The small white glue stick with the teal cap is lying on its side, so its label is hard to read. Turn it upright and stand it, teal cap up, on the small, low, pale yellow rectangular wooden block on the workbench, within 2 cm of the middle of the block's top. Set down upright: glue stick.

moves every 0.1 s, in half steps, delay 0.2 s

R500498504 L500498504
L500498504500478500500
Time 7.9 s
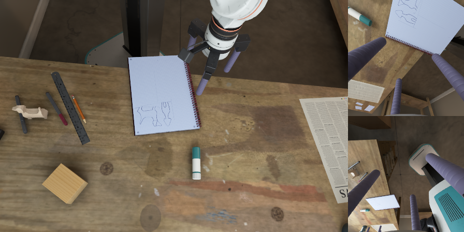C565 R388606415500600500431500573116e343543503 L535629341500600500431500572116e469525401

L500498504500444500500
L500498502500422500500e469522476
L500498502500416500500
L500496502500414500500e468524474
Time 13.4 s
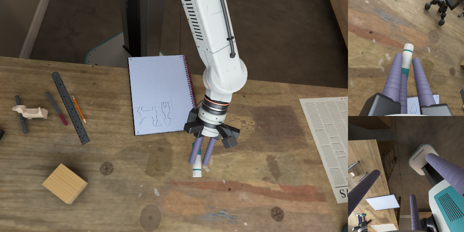C565 R388606416500600500431500573116e343543503 L533654285487578439419456462028e495538379

L484468502510500513500
L496488502503500506500
hold
hold
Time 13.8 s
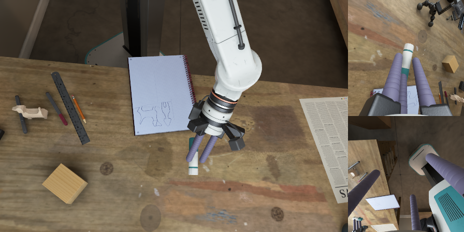C565 R388606415500600500431500573116e343543503 L529646285478581445425450457028e494535382

L500496504508472519500e467514482
L499496504515444538500
L498496502517436542500e487506492
L500496504517438542500
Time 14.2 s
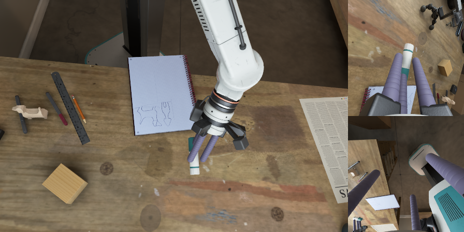C565 R388606415500600500431500573116e343543503 L529646285477581445438445444028e492536381

L502496504517438542500
L500498504517438542500e499504494
L486498500517448540500
L449498492518470532500
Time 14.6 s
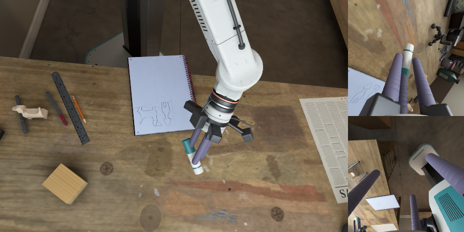C565 R388606415500600500431500573116e343543503 L529646285478581445492442419028e491536380

L416496488519490526500e480510488
L397494485520498528500e480514486
L393494483522498530500e490516483
L395496485524496529500e494518481
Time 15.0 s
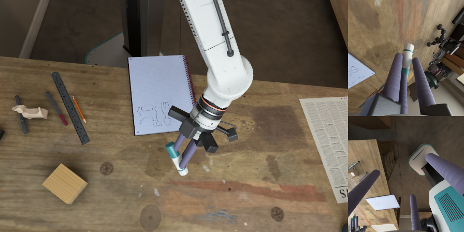C565 R388606415500600500431500573116e343543503 L516646283469582452521457412028e488537379

L395494485526496527500e497520478
L396494487526498527500e499524478
L396492487526498527500
L395492485527498525500
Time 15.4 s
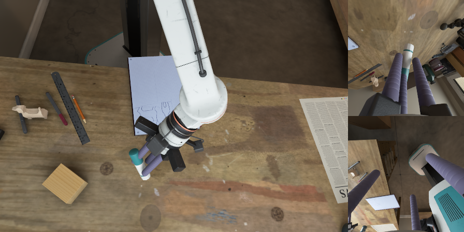C565 R388606415500600500431500573116e343543503 L492645278453582467531480407028e486541376

L395490483527498523500
L397490481529498523500
L399494480529498523500
L401500482529498523500
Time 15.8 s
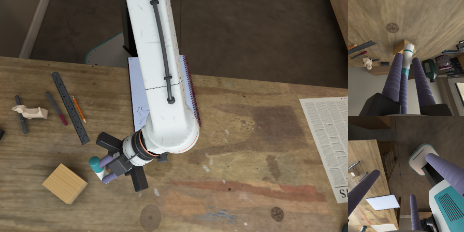C565 R388606415500600500431500573116e343543503 L468644274439577483533506406028e486547370

L414510487529498519500
L441524493522498515500
L470528500513498510500
L490524503
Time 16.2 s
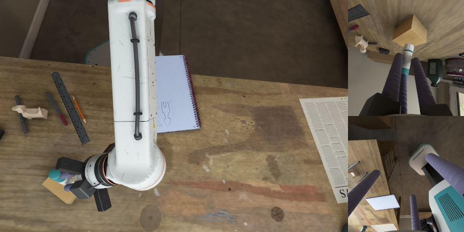C565 R388606415500600500431500573116e343543503 L448646270429570500532532411028e487559362

L499516504500500502500
L499508504e491516493
L499504504500500500500
hold
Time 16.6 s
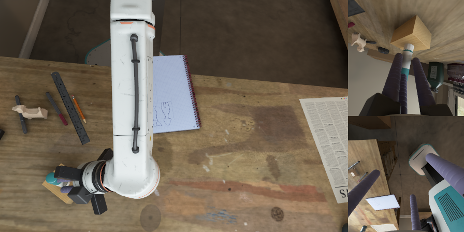C565 R388606415500600500431500573116e343543503 L446651270426567502531537412028e488566358

hold
hold
hold
L500504504500498500530
hold
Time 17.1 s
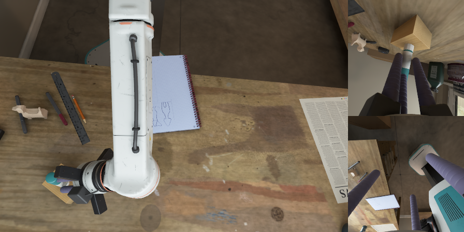C565 R388606415500600500431500573116e343543503 L446651270426567502531537412028e488566358

hold
hold
hold
hold
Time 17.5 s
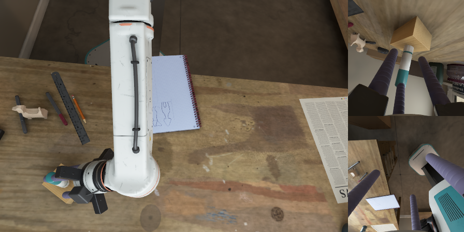C565 R388606415500600500431500573116e343543503 L445652270425567502531537413058e488566358

L504492503
L515484504
L527474505
L541460503
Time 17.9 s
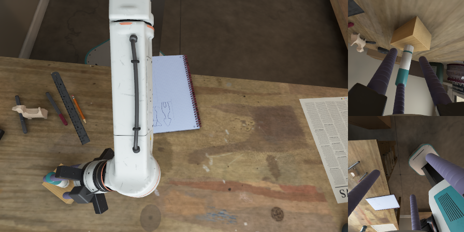C565 R388606415500600500431500573116e343543503 L446652270426567502531537413058e488566358

L551450504500502500529
L557444503
L555444503500500500540
L551450502500500498540e521498503
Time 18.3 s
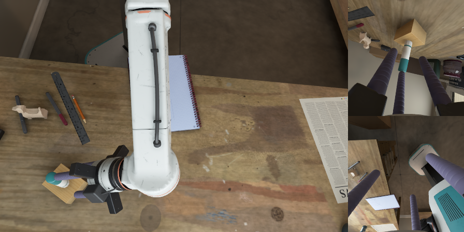C565 R388606415500600500431500573116e343543503 L456643270426567502531537412058e493563360

L536464501500500500536e512504499
L516482502e508508497
Le503508496
hold
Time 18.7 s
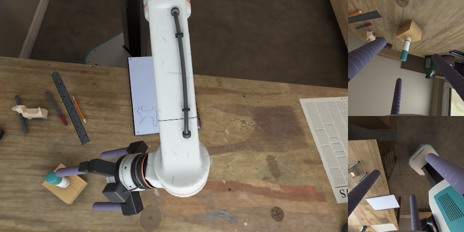C565 R388606415500600500431500573116e343543503 L466634270426567502531537413116e499560362

L499496504
hold
hold
L499494506
hold
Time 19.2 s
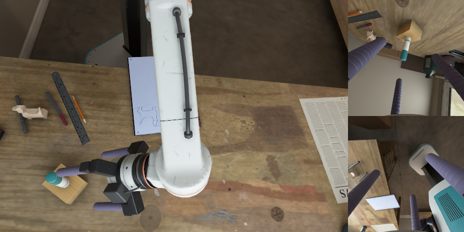C565 R388606415500600500431500573116e343543503 L466634270426567502531537413116e499560362

hold
hold
hold
hold
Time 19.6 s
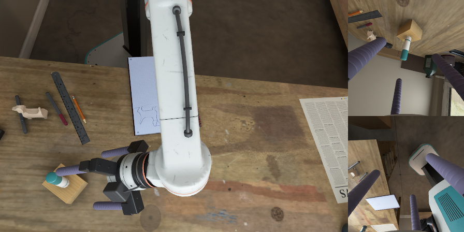C565 R388606415500600500431500573116e343543503 L465633270426567502531537413116e499560362

hold
hold
hold
hold
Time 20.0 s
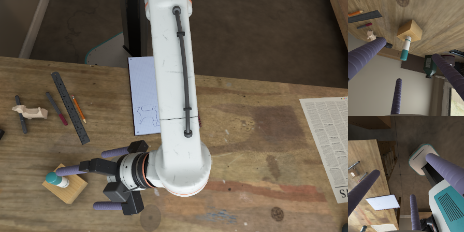C565 R388606415500600500431500573116e343543503 L465634270426567502531537413116e499560362

hold
hold
hold
hold
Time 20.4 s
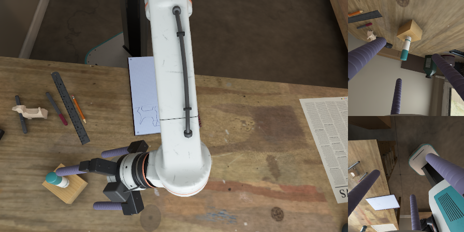C565 R388606415500600500431500573116e343543503 L465634270426567502531537413116e499560362

done
